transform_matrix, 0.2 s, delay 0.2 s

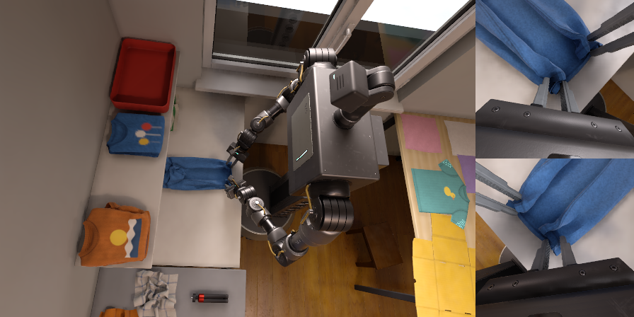R 298 -89 17, 33 42 -85, 83 -55 5, 21. L 297 29 18, 32 -42 -85, -83 -55 -5, 22. Base. Camera 443 387 1434, -12 -34 -93, -99 -4 14
right matrix: 0.450 0.831 0.328 0.298 0.718 -0.555 0.421 -0.089 0.531 0.046 -0.846 0.017; gripper: 0.021
left matrix: 0.452 -0.831 0.324 0.297 -0.721 -0.554 -0.416 0.029 0.526 -0.046 -0.850 0.018; gripper: 0.022
base: 0.000 0.000 0.000

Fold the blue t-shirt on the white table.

right matrix: 0.450 0.831 0.328 0.300 0.718 -0.555 0.420 -0.090 0.531 0.046 -0.846 0.017; gripper: 0.011
left matrix: 0.452 -0.831 0.323 0.299 -0.721 -0.554 -0.416 0.031 0.525 -0.045 -0.850 0.018; gripper: 0.012
